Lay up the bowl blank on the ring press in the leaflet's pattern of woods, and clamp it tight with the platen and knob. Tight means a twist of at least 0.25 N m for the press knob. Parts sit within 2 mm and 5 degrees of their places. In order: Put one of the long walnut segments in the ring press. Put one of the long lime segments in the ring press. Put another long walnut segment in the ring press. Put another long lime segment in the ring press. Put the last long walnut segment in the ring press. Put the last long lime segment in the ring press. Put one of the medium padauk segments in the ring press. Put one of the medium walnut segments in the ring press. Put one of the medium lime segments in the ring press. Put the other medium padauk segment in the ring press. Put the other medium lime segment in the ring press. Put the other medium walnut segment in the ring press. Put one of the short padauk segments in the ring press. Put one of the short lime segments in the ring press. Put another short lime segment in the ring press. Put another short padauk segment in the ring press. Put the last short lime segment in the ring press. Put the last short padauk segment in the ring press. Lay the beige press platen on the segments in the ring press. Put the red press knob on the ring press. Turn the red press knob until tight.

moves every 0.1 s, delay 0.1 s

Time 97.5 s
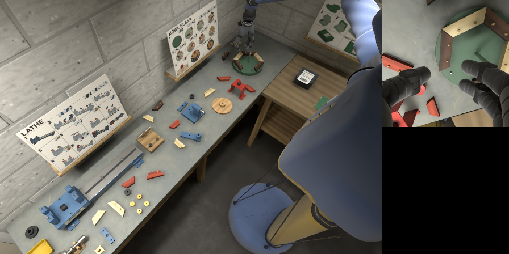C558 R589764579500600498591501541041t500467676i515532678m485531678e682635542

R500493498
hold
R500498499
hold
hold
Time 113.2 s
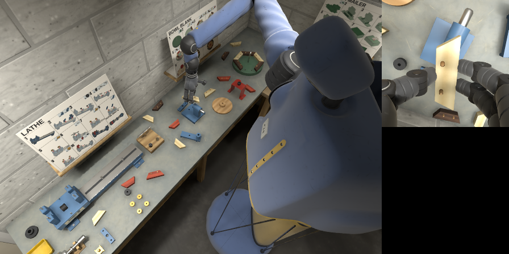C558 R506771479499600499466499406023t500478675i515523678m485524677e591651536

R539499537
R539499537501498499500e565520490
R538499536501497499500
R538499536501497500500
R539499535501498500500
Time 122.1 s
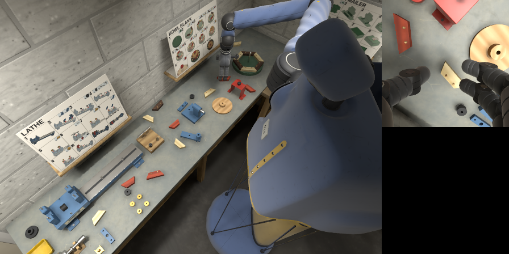C558 R549772521499600500499500400043t500467677i515532678m485532678e655657520

R460499461499497500500t500499500m500501500e456499520
R460498462e453497519
R461498462500498500500e451499517
R460497462500497500500
R462497463t500499500i500501500m500501500
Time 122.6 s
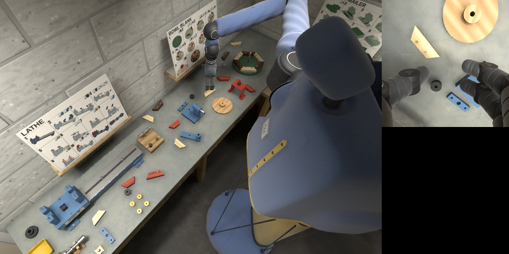C558 R527772501500600500503500400044t500466677i515532678m485533678e628656530

R463499461499498500500
R462498460499497501500
R463498460
R464498460500498501500i500501500
R465498458500497500500
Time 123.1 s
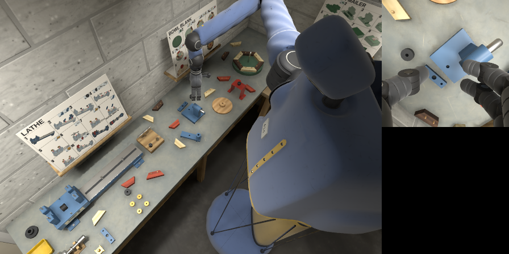C558 R504772478499600500508500400046t500465677i515533678m485534678e586651536

R467498458
R468499456499498500500
R471500455499497501500t500499500m500501500
R472500454500497501500
R473500454500498500500e440497484
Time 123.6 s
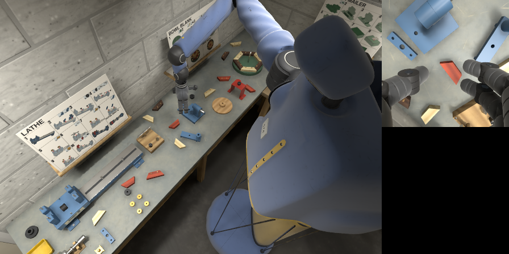C558 R486772454500600500513500401047t500465677i515534678m485534678e550650531

R474501453500498500500e441496481
R475501452500498500500i500501500m500501500e443499478
R476502450499498500500e446502475
R477503450499498501500e449503474
R478502450500497501500
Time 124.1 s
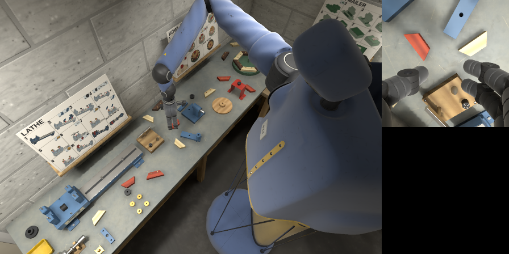C558 R473774430500600500516500401048t500464677i515535678m485535678e523649520

R479502450t500499500i500501500
R480504449500498500500
R481507449500497500500e455507463
R482509449e458507462
R485512450499498501500t500499500i500501500m500501500e464511463
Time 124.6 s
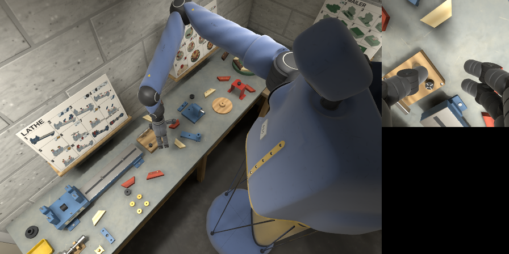C558 R460778400500600501520501402049t500464677i515535678m485535678e489652495

R489516450499497501500e466516461
R491516454
R494519456500498500500
R495516462500498500500
R497514469
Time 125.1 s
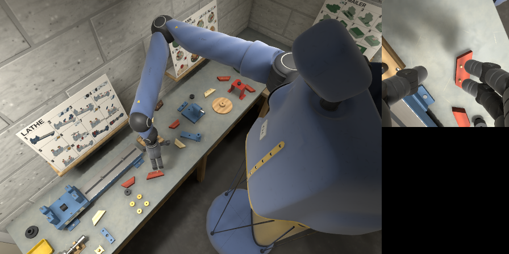C558 R455788376501600501525500403050t500463677i515536678m485536678e472661473

R498511477499499501500m500501500e490509482
R499507484e493505487
R501503490e497505493
R501500496
hold
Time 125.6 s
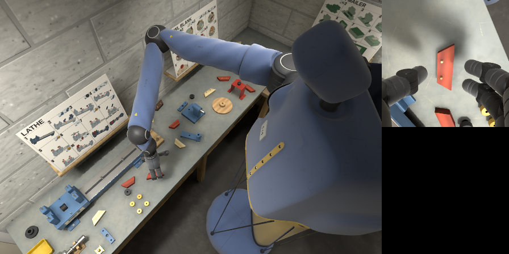C558 R454792368500600500525500403051t500463677i515536678m485536678e468664466

hold
hold
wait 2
R503499499
R504499499
hold
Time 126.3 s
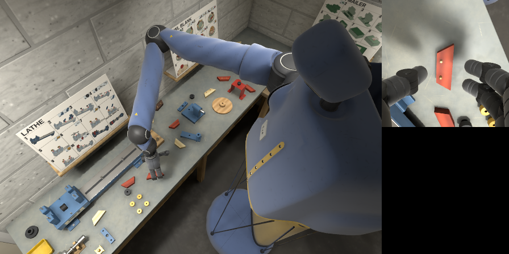C558 R455792368500600500525500403051t500463677i515536678m485537678e468664466

hold
R502503498501499500500
R502508499i500499500m500499500
R503514499500499500500
R503519499t500501500
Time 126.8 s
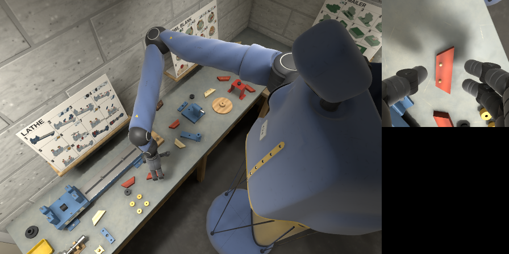C558 R456796368500600500527500404050t500463677i515536678m485536678e468667465

R502519499m500499500
R502517499
R501515499
R501514499i500499500m500499500
R501511499
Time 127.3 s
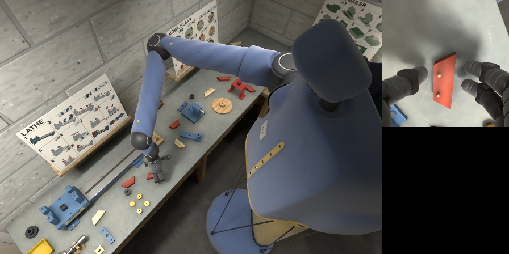C558 R456805368500600500527500404049t500464677i515535678m485535678e468672465

R501507499500499501500
R501503499e500500499
hold
hold
Rt500505500i500496500m500495500
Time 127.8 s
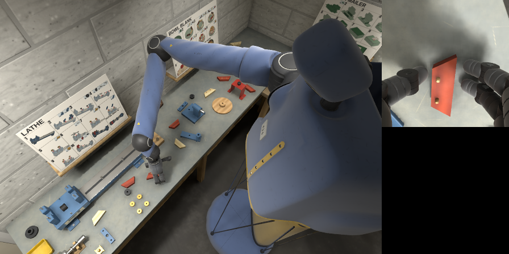C558 R456808368499600500528500404048t500464677i515534678m485534678e468674464

Rt500513500i500488500m500488500
Ri500488500m500488500
R501500499t500513496i500491498m500491498
Rt500522491i500484494m500484494
Rt500526489i500481493m500481493
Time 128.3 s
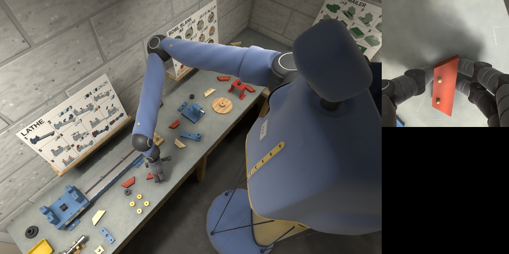C558 R456808368499600500528500404027t500475676i515525678m485524678e468674464

Rt500523491
R501498499t500524490i500480493m500481493
R501494499
R501487499i500481493
R501479499
R501474500
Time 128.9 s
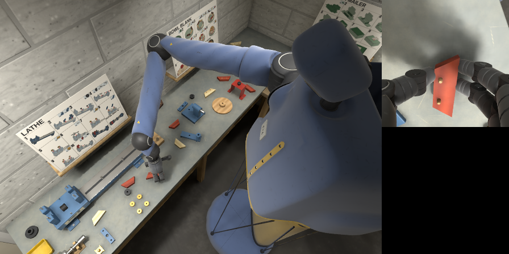C558 R456803369499600500528500404026t500476676i515524677m485524678e469671465

R503470506501499499500
R505467514501498499500
R509468525500496500500e515475529
R512470536500494500500e523474539
R514474543500494499500e530479544
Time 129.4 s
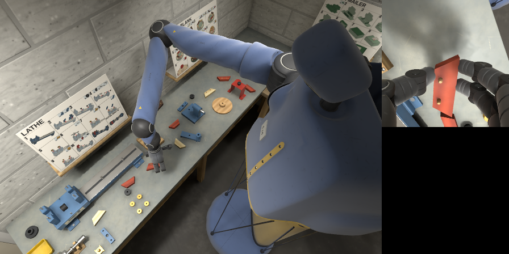C558 R459787380499600500533500406026t500476676i515524677m485524678e475659477

R516478546500494499500e535483545
R518483547501493499500e537486544
R519487549501493500500e542488544
R519489548500493500500e547491544
R520490550500494499500e550492544
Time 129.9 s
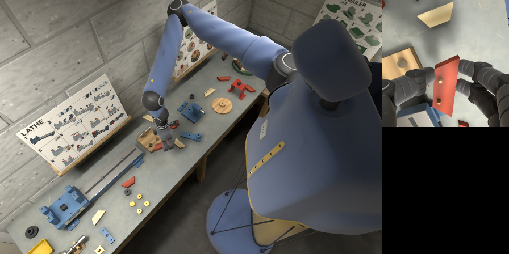C558 R468779404499600500544500410026t500476676i515524677m485524678e491652497

R520491550501494499500e552494540
R520490549501494500500e554494538
R520492549501494500500e556495535
R521494549501494499500e560498531
R521492549500494500500e562497530
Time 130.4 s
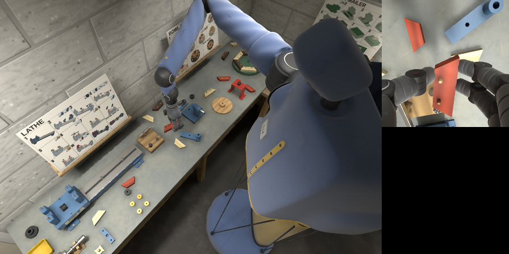C558 R478774432500600500554500416026t500476676i515524677m485524678e520648518

R524493548500494500500
R525493548501494500500
R527497547501494499500
R527495545501494500500
R530496544501494500500
